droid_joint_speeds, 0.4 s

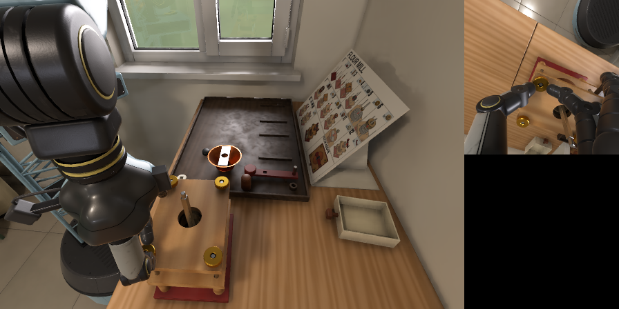R joints -33 44 -58 106 45 55 173, 696 -91 1028, 1 -1 -100, -80 61 -1, 18, tips 0 -23 175, 30 106 170, 0 19 177, -30 106 170. Torso joints 555. Camera 912 -141 1364, -46 60 -66, 81 59 -3

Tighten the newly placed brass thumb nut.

[-0.01, 0.00, -0.01, -0.01, 0.01, -0.01, 0.03, 0.99, 0.000, 0.004, 0.000, 0.000, 0.003, -0.002, 0.000, -0.003, 0.000, 0.000, 0.000, 0.000, 0.000]
